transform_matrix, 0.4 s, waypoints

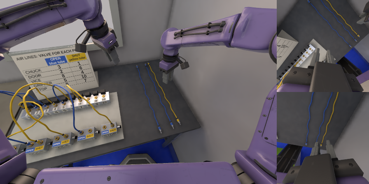R 516 -176 1070, -12 -10 -99, 63 -78 0, 24. L 516 94 1209, 17 -17 -97, -70 -71 0, 24. Base. Camera 125 -3 1486, 60 -2 -80, -3 -100 0
right matrix: 0.766 0.631 -0.122 0.516 0.622 -0.776 -0.104 -0.176 -0.160 0.004 -0.987 1.070; gripper: 0.024
left matrix: 0.691 -0.703 0.170 0.516 -0.682 -0.711 -0.168 0.094 0.239 0.001 -0.971 1.209; gripper: 0.024
base: 0.000 0.000 0.000

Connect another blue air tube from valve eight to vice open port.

right matrix: 0.766 0.631 -0.121 0.516 0.623 -0.776 -0.105 -0.175 -0.160 0.005 -0.987 1.071
left matrix: 0.685 -0.709 0.168 0.515 -0.688 -0.705 -0.171 0.095 0.239 0.002 -0.971 1.208
base: 0.025 -0.002 -0.158
